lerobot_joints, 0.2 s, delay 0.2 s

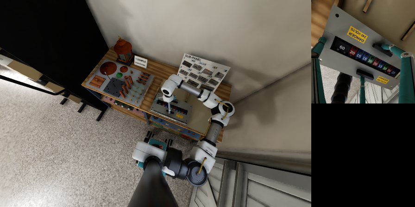R joints 95 18 -87 99 -90 99 -7, 443 34 110, 0 -10 -99, -3 -99 10, 167, tips 0 -125 186, 65 34 199, -63 34 199. Torso joints 308. Base. Camera 92 16 988, 35 14 -93, 36 -93 0
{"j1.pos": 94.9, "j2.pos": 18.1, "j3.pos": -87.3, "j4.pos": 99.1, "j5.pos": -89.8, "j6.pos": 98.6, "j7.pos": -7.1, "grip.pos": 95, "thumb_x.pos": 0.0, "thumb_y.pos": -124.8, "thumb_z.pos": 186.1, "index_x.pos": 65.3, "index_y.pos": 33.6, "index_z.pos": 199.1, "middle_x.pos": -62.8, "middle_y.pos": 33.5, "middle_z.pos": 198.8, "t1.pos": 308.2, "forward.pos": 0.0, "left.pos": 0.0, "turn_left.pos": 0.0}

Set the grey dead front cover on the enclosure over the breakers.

{"j1.pos": 94.9, "j2.pos": 17.9, "j3.pos": -87.6, "j4.pos": 98.9, "j5.pos": -90.2, "j6.pos": 98.6, "j7.pos": -7.1, "grip.pos": 87, "thumb_x.pos": 0.0, "thumb_y.pos": -124.7, "thumb_z.pos": 186.1, "index_x.pos": 53.2, "index_y.pos": 30.9, "index_z.pos": 200.0, "middle_x.pos": -50.3, "middle_y.pos": 31.7, "middle_z.pos": 199.5, "t1.pos": 308.3, "forward.pos": 0.0, "left.pos": 0.1, "turn_left.pos": 0.0}
